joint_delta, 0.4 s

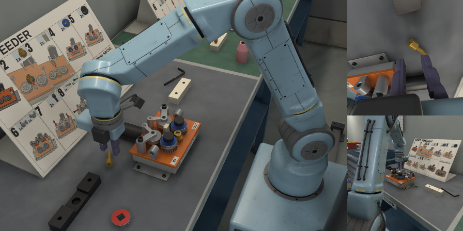R joints -30 22 6 97 -23 73 -71, 459 277 56, -1 0 -100, 100 -4 -1, 24. Torso joints 356. Camera 63 773 698, 33 -68 -66, -91 -41 -3

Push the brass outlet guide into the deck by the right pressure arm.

R544517563502476477247500
